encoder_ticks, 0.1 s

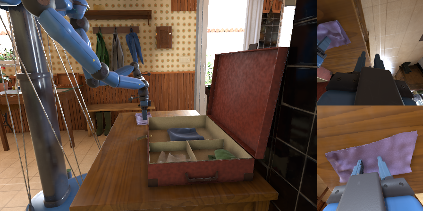R joints -44 33 43 0 -76 39, 467 150 14, 1 0 -100, 9 -100 0, 44. L joints 26 1 111 8 -94 136, 472 369 143, 33 0 -94, 32 94 12, 28. Torso joints 705. Base. Camera 505 -1019 388, 5 97 -24, 100 -6 -2
1553,2428,2542,2044,1179,2487,44,2340,2061,3314,2141,973,3600,28,705,0,0,2048

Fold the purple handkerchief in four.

1553,2427,2542,2045,1181,2485,44,2339,2061,3312,2140,974,3601,28,705,0,0,2048
